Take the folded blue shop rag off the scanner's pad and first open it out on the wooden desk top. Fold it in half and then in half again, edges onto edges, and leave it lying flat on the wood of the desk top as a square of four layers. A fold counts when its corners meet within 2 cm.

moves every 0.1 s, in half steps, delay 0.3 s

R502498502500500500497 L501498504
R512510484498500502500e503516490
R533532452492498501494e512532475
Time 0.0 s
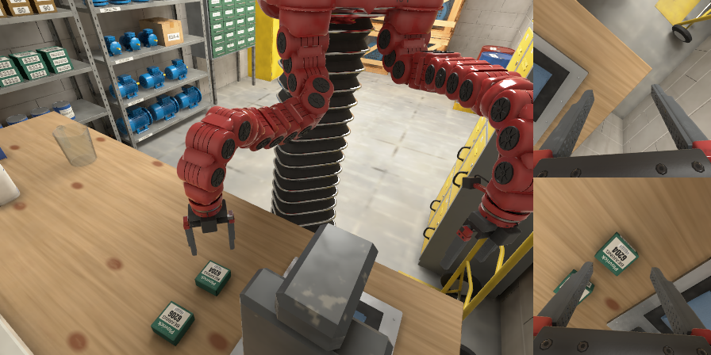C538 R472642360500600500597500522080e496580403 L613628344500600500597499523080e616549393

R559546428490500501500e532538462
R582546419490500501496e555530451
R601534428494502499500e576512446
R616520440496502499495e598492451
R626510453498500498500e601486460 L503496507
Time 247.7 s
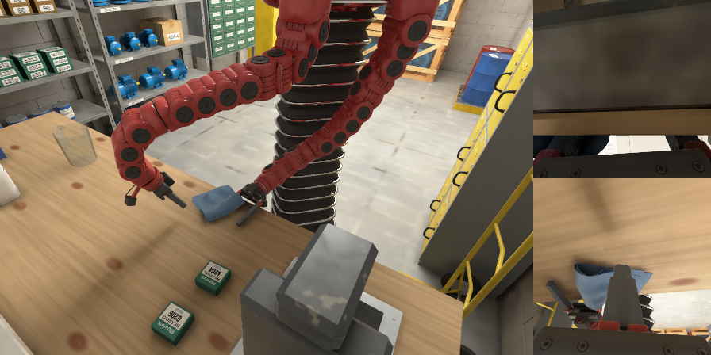C538 R437661419536589529438500579000e450573417 L474669411439517423579500438070e558635481

R589474487502474500500e580450453
R599484486502470498500e589466454
R591496483503470496500 Le496492499
R577508487503474496500 Le496496499
R554526492505484497500 Le500502500
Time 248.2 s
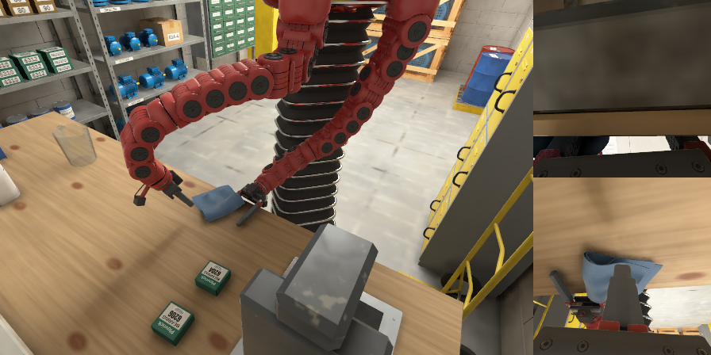C538 R445658418534589532432499574000e458566412 L474669411439517423579500438070e558635481

R533542495505492497500 Le502506498
R516550498 Le502510498
R510552501
R506544503
R506532501498500500500
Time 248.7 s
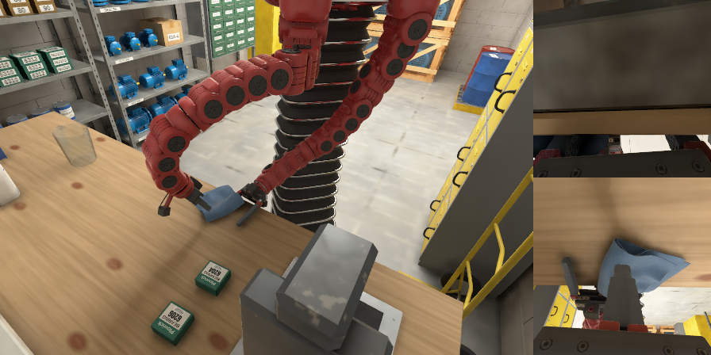C538 R458661414530587538422499563000e469566405 L474668411439517423578500438070e557634481

L499494506
R502510502 L499492510
L505490519
L514490526
L527488540
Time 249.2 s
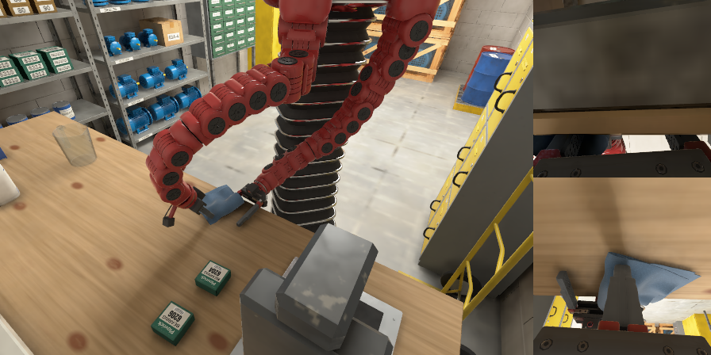C538 R460668414531586539422500563000e469574404 L474668411439517423579500438070e558635481

L535484550e552520534
L545486555
L548484561
L549482564
L555482570
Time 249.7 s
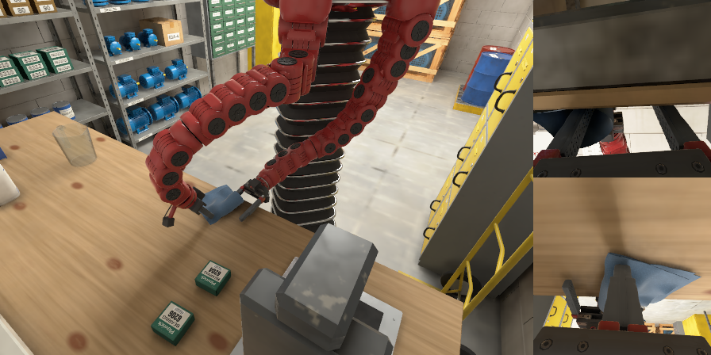C538 R460668414532586539422500563000e469574404 L477667416439518423579500438070e562637486

L558478575
L558482571
L541484550
L526492528
hold
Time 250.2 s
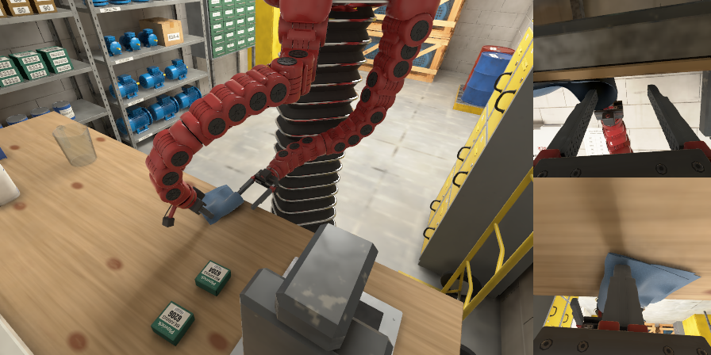C538 R460668414532586539422500563000e469574404 L486665428439519423578500438070e575640495

hold
hold
hold
R498510500 L497486504507502493493
R495514495498498502500 L495472503516506484500
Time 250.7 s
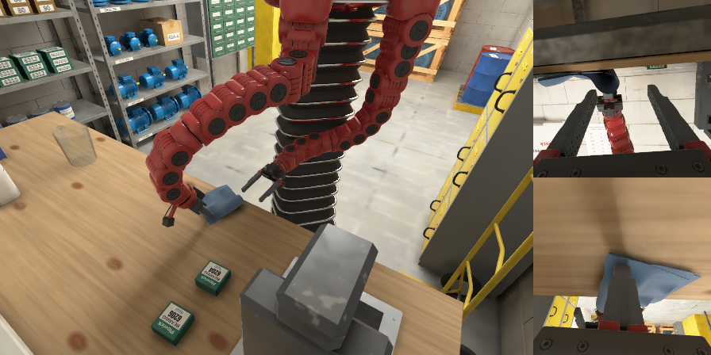C538 R460668414532586539422500563000e469574404 L492663434439518423579500438070e580641500

R488514484495498503500 L490460497523508479493
R481512475495498505500 L486454486525512479500e454436542
R477512464493500507500 L476456468525514477493
R472512458493500507500 L460462456528520476500
R468512453493500507500 L441474447528526472493
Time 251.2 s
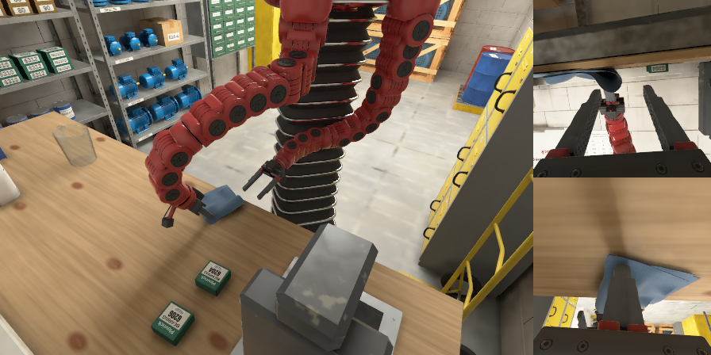C538 R459669413531587539422500562000e469576404 L491660435439529426577499436058e576634507

R470512455493500507500 L426480441529532470500
R474512458493500507500e490528501 L418488440526532471493
R479512465493500505500e488520502 L422494436524528473500
R484510473e484510502 L427498435522524475493
R488508482495500503500e488504500 L431500433519520479500
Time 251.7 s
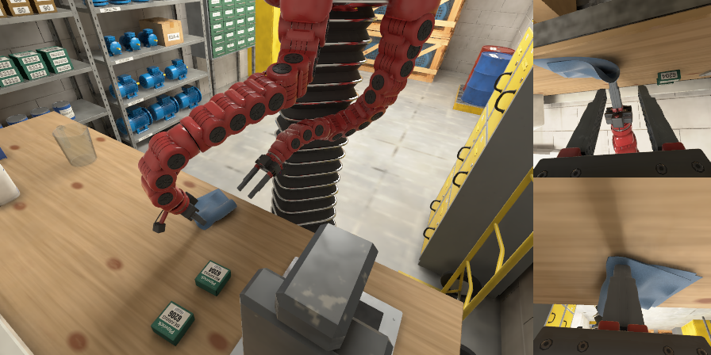C538 R454669406528589536422500562000e468580404 L484655427438549439570499428044e567628497

Re490500499 L433508434517518480493
R497508495 L437510432512514484500
L455508449508510487493
L474504470505506493500
L491502491503504496494
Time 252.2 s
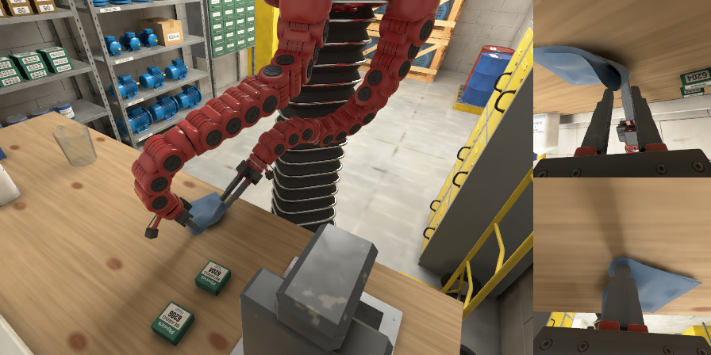C538 R451669401526590534421499562000e466581403 L469655415439566456558499418023e552619473

hold
L500498502502500500497
hold
L500500500500500500497
L500500500500500500500
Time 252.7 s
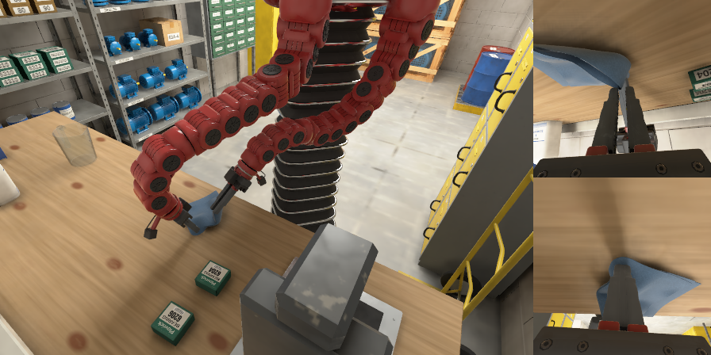C538 R450669400526591534422499562000e465581403 L463656408440570461554499416009e546612462

hold
L502498502500500500504
hold
L509500505
L519502509
L529506512
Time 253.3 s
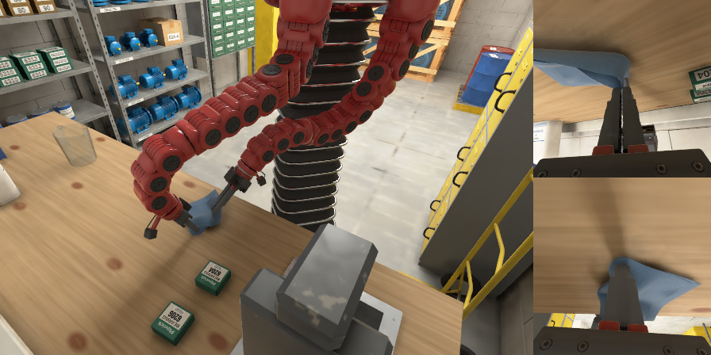C538 R450669400526591534422499562000e465581403 L463657408440570462554500416002e545612462

L533510513502498500500
L538518516
L542526516
L540528516500500500500
L536526513
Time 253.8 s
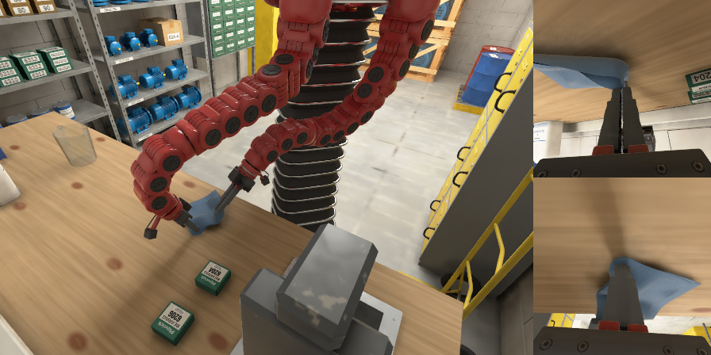C538 R450669400526591534422499562000e465581403 L467657409440570462554500416002e548614464

L529524510
L523520509500500500510
L515514506500500500509
hold
hold
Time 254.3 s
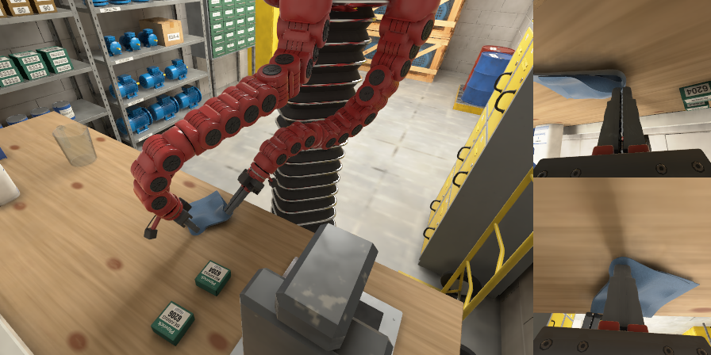C538 R450669400526591534422499562000e465581403 L474662412440570462554500416002e554619468

L500498500500500500511
hold
hold
L502496502
hold
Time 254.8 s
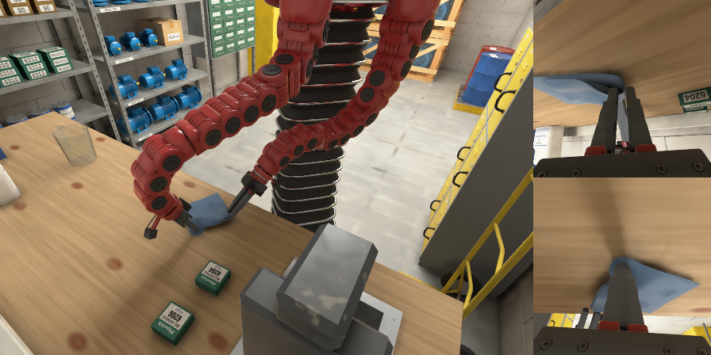C538 R450669400526591534422499562000e465581403 L476664412440571462554500416011e556621469

L511494510
L521492519
L538486532
L549482541
L543488537
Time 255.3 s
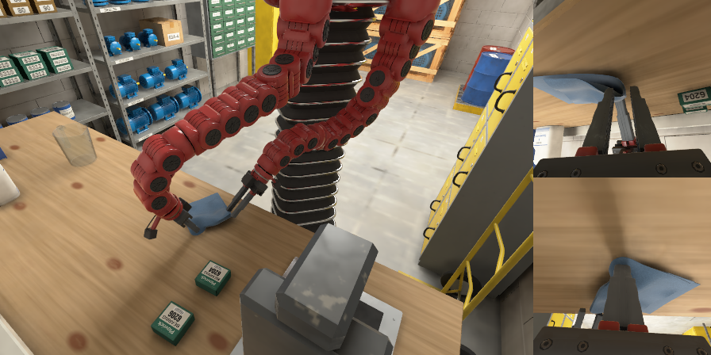C538 R450669400526591534422499562000e465581403 L476663413440571462554500416022e556621469

hold
hold
hold
L501500504
hold
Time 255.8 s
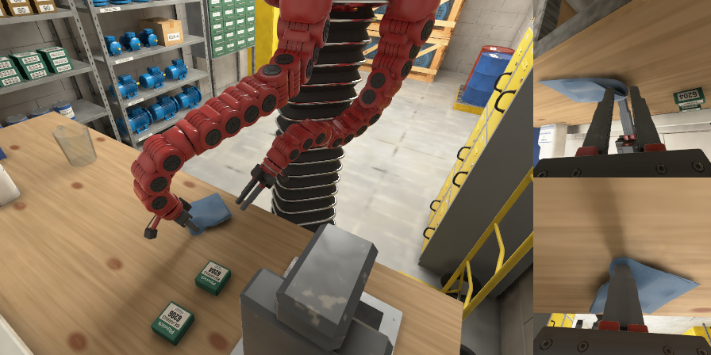C538 R450669400526591534422499562000e465581403 L483661418440570462554500416022e561623475

R501504504 L502498502500500500493
R499486506498500502500 L507498497
R499464510496502501500 L512498490
R499442524 L516496484500500498494
R500426540496504501500 L517494480
R500430571498506500500 L515494480498500498497
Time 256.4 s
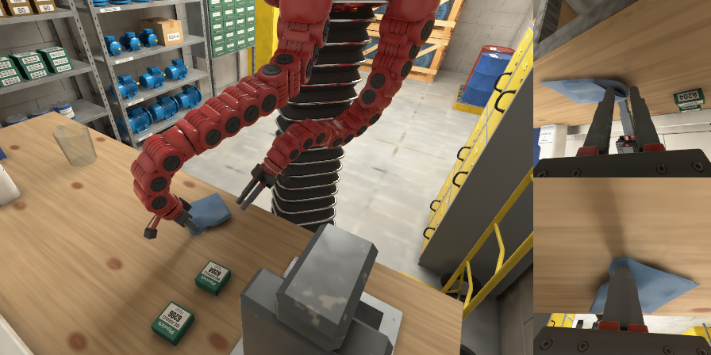C538 R450669400526591533422499562000e465581403 L483661419440571462554500416015e562623476

R500442597500508498500e495430552 L511496479
R500466625503510496500e496466570 L503498478
R504486644505512495500e496488582 L494500475
R504504652509514493500e486506583 L484500469
R507514647511514492500e466508580 L475500466
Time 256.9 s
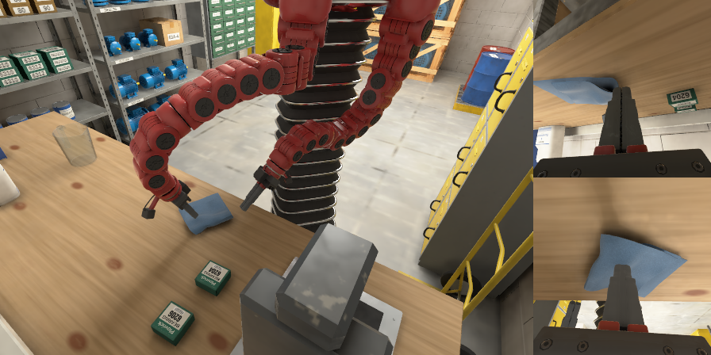C538 R449659408525592530424500564000e464562406 L486660415441571462554500416000e563623473

R511528621512512490500e461518563 L466498467
R515538591512512490500e460530543 L464500471
R517548563510510489500 L469502477
R516550541507508493500 L476500486
R513546524505504495500 L482500495
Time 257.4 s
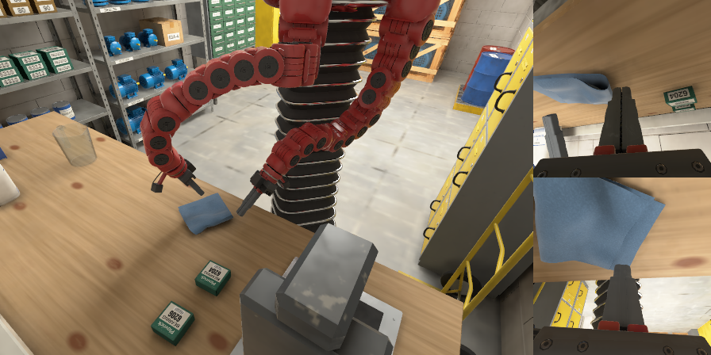C538 R449659434532589532429500571000e461561421 L482661409441571462554499416000e560621468

R510538516502502498500 L487498504500500502500
R507524507 L488500510
L490502515
L487504520
L486506524
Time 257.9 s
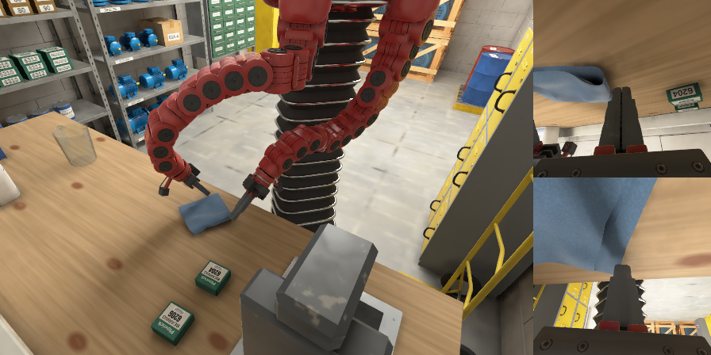C538 R452668442538586535432500574000e456570424 L477662406441571462554499416000e556619464

L484506526
L486508524
L489508521
L491510517
hold
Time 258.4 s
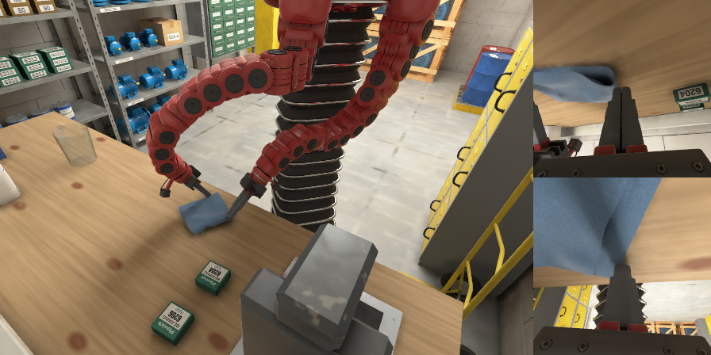C538 R452670442538586534433500574000e456571424 L475663409441571462554500416000e554619467

hold
L499500504
hold
hold
hold
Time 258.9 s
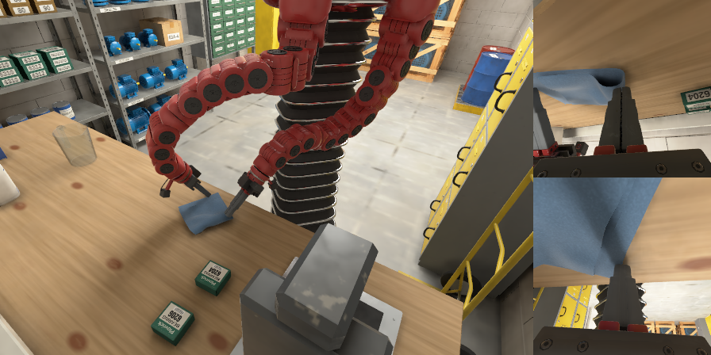C538 R453670442538586535433500574000e456571424 L473664412441571462554500416000e554620468

hold
L502502502
L500508500
L500512500
R502500502 L500514500
R502486502 L502514502
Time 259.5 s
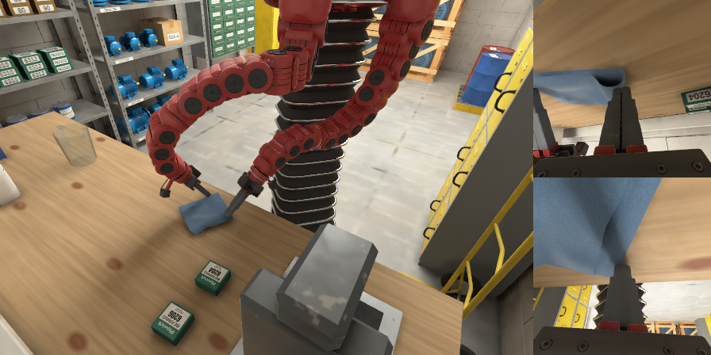C538 R453670442538586535433500574000e456571424 L473665412441571462554500416000e554620468

R502474498 L502514502
R507464491 L502512502
R513464482 L504508503
R525470463
R537482451
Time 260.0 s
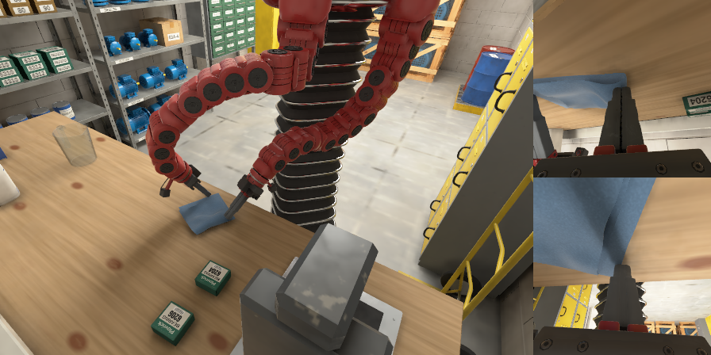C538 R453669442538586534433500574000e457570424 L473667412441571462554500416000e554621468

R540494449 L502502502
R537504457
R526516471
R519524482e499522482
R511526492e492522489
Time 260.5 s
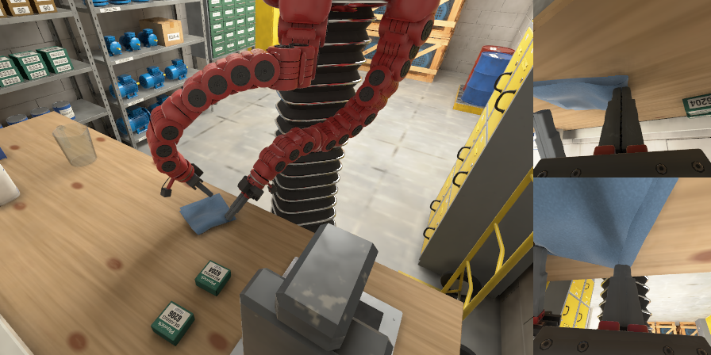C538 R457664435538586534433500574000e461566420 L473668412440571462554500416000e554621468

R506522499
R501514504
R496506512
R491502519
R486500524500500500500
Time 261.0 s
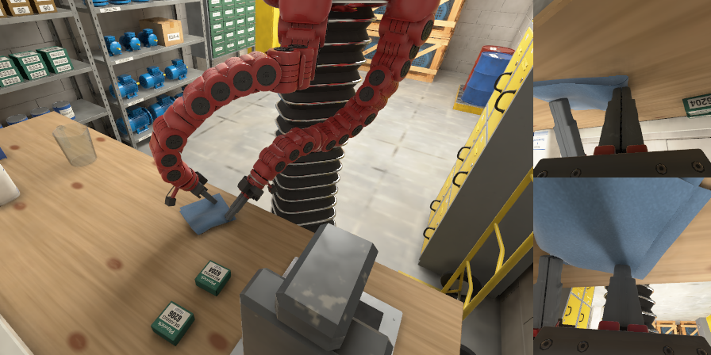C538 R460668431538586535433500574000e462569417 L473668412440571462554500416000e554621468

R484500528
R482500530
R482500530
R484500528
R487500522
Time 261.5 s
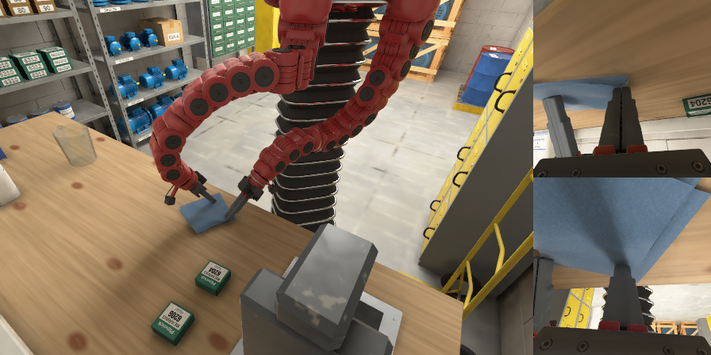C538 R459669434538586535433500574000e460569418 L473668412440571462554500416000e554621468

hold
hold
R499500506
hold
hold
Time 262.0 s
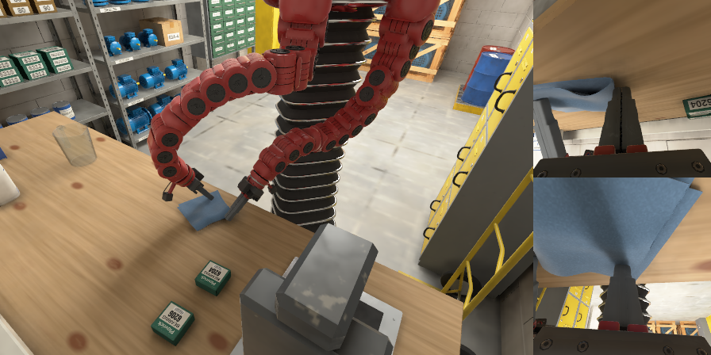C538 R456669438539586535433500574000e458570421 L473669412441571462554500416000e554621468

L504486503500502500500
L505474505502504502500
L507460507
L504454513
L499462520
L494474527
